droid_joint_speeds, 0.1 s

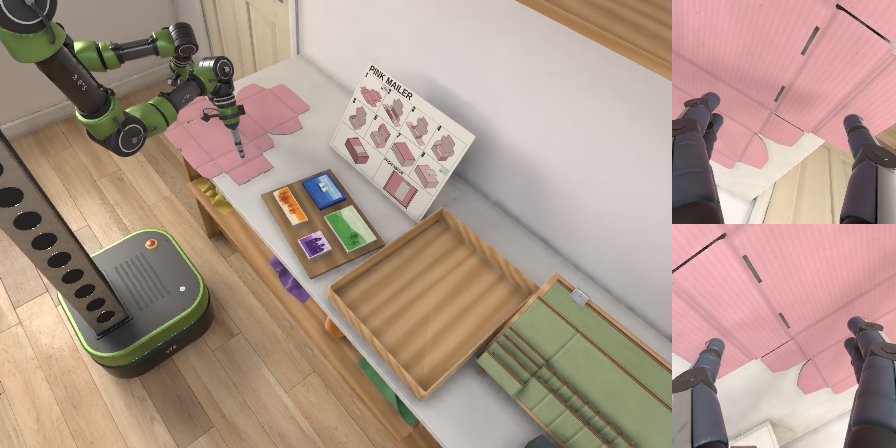R joints -18 7 85 -24 -105 -49, 503 -113 66, 20 17 -96, 38 89 24, 126, tips 0 -73 146, 12 71 147, -12 71 147. L joints -17 6 86 -24 -104 -50, 504 122 66, 20 -18 -96, -37 90 -24, 126, tips 0 73 146, 12 -72 147, -12 -72 147. Torso joints 731. Base. Camera 9 -1153 1089, 40 45 -80, 77 -63 4

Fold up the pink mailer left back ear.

[0.53, -0.09, 0.14, 0.54, 0.38, -0.68, 0.16, 0.000, 0.013, -0.003, 0.000, -0.020, -0.003, 0.000, -0.019, -0.003, 0.52, -0.06, 0.11, 0.55, 0.37, -0.73, 0.16, 0.000, -0.018, 0.002, 0.000, 0.020, 0.002, 0.000, 0.020, 0.002, 0.000, 0.000, 0.000, 0.00]
